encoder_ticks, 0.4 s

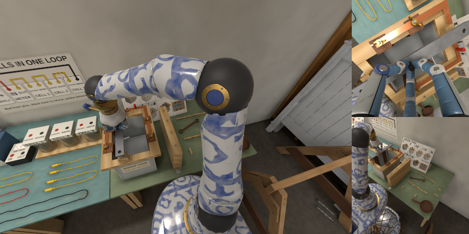R joints 17 18 63 106 -29 54 116, 453 255 292, 28 8 -96, 52 -85 8, 5, tips 0 -11 147, 10 6 147, -8 5 146. Torso joints 531. Base. Camera 16 129 774, 64 -19 -74, -29 -96 0
2238,2249,2762,3250,1718,2662,3366,5,0,-11,147,10,6,147,-8,5,146,531,0,0,2048

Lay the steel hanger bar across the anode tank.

2232,2248,2756,3268,1709,2643,3374,26,2,15,130,-24,-17,114,16,-11,126,532,0,0,2048
